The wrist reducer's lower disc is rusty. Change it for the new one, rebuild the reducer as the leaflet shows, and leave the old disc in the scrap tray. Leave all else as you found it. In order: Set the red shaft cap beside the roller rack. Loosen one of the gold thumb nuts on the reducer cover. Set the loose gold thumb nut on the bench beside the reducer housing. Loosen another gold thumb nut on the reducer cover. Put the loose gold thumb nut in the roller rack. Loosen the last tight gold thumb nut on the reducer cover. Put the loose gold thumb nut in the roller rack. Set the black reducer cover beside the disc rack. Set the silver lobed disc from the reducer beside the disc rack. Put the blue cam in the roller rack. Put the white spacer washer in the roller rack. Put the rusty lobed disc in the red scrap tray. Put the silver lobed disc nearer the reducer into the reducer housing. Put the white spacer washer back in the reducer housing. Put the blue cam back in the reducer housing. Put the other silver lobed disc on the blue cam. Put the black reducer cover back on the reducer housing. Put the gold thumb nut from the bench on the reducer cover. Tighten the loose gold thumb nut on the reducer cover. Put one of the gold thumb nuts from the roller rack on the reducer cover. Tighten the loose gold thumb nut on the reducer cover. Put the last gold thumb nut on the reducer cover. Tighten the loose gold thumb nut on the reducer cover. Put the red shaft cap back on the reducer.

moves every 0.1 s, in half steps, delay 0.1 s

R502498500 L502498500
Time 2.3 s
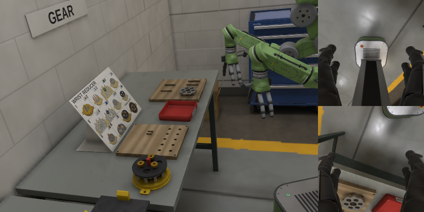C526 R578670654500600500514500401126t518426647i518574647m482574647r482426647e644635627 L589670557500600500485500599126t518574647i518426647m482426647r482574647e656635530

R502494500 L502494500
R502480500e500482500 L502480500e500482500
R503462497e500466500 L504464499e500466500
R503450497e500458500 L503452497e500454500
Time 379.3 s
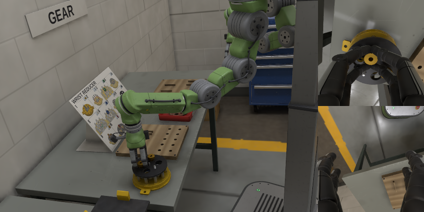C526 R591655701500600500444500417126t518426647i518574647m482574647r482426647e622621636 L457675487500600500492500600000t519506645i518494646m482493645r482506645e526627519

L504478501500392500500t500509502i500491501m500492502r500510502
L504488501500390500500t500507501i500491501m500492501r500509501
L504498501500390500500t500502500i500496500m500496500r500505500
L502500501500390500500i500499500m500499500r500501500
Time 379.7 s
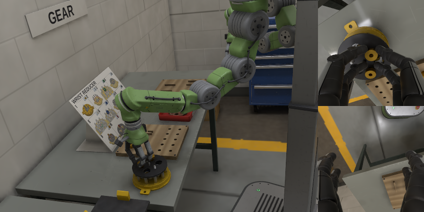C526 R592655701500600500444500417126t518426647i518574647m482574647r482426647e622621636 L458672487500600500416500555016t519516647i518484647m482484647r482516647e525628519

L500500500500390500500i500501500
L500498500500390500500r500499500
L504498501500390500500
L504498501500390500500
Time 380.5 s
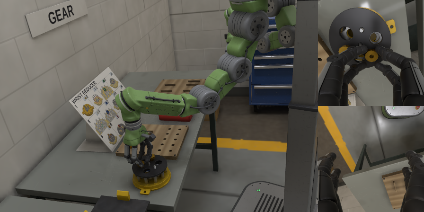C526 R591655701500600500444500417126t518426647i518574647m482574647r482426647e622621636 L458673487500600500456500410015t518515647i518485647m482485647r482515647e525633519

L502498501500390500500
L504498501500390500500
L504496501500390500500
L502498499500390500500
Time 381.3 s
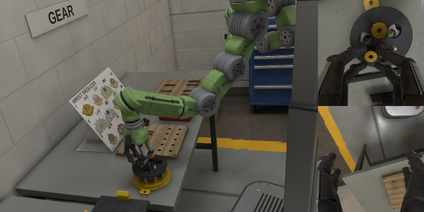C526 R591655701500600500444500417126t518426647i518574647m482574647r482426647e622621636 L458673487500600500594500467015t518515647i518485647m482485647r482515647e523635518

L504496501499390502500
L504500501500390500500
L502508501500390500500
L502514501500398500500
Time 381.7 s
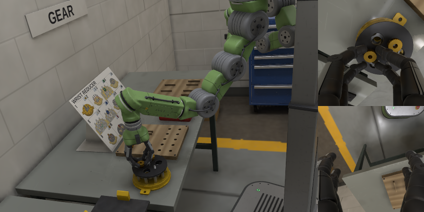C526 R591655701500600500444500417126t518426647i518574647m482574647r482426647e622621636 L458674487500600500587500549015t518515647i518485647m482485647r482515647e523636518

L502510501499436502500
L502502499499478502500
L504498501
hold
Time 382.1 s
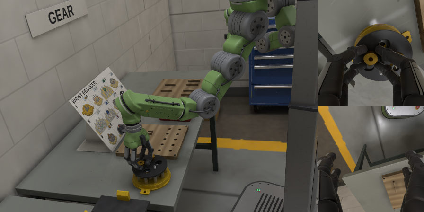C526 R591655701500600500444500417126t518426647i518574647m482574647r482426647e622621636 L458675487500600500570500571015t518515647i518485647m482485647r482515647e524636518

Lt500497500i500503500m500503500r500497500
Lt500495500i500505500m500505500r500495500
L502496501t500495500i500505500m500505500r500495500
Lt500495500i500505500m500506500r500495500
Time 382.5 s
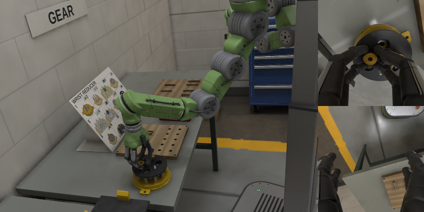C526 R591655701500600500444500417126t518426647i518574647m482574647r482426647e622621636 L458675487500600500570500571007t518511647i518488647m482488647r482512647e524636518

Lt500495500i500506500m500506500r500495500
Lt500495500i500501500m500506500r500495500
L504498501500508500500t500499500i500503499m500503499r500498499
L504498501500548500500t500494496i500512494m500512494r500489494
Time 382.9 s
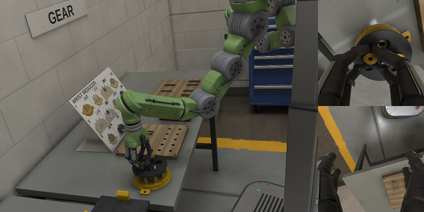C526 R591655701500600500444500417126t518426647i518574647m482574647r482426647e622621636 L458675487500600500572500569002t519507647i518490648m482491648r482509648e524636518

L504498501500588500500t500486493i500523489m500523488r500478489
L504498501500606500500t500483491i500527485m500527485r500474486
L504496501500610500500i500526486m500525486r500476487
L504496501500612500500
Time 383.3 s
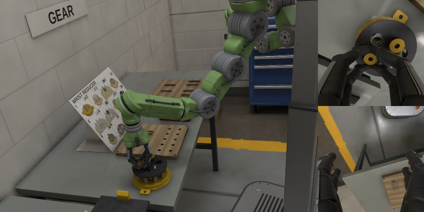C526 R591655701500600500444500417126t518426647i518574647m482574647r482426647e622621636 L458675487500600500599500512000t519504645i518493646m482494646r482505645e524636518

L503496503500612500500
L503496503500610500500
L503496503500610500500
L503496503500610500500
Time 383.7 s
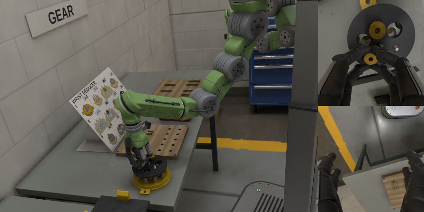C526 R591655701500600500444500417126t518426647i518574647m482574647r482426647e622621636 L457675487500600500575500434000t519504645i518493646m482494646r482505645e524636518

L503496503500610500500
L503496503500610500500
L504496501502610501500
L506496502502610501500
